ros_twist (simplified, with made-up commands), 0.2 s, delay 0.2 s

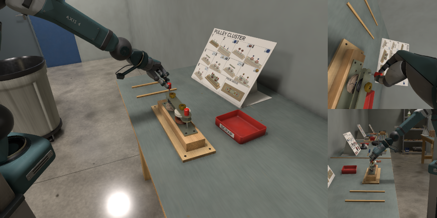R 448 -433 154, -7 -64 -77, 99 -10 0, 4, tips 17 33 124, 16 58 125, 6 45 63. Base. Camera -321 -594 505, 84 20 -51, 19 -98 -7

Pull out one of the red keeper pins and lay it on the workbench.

twist: {linear: {x: 0.003, y: -0.001, z: 0.041}, angular: {x: 0.00, y: 0.00, z: 0.00}}
gripper: {position: 0.000}
thumb: {thumb_x: 0.000, thumb_y: 0.000, thumb_z: 0.000}
index: {index_x: 0.000, index_y: 0.000, index_z: 0.000}
middle: {middle_x: 0.000, middle_y: 0.000, middle_z: 0.000}
cmd_vel: {linear: {x: 0.000, y: 0.000}, angular: {z: 0.00}}
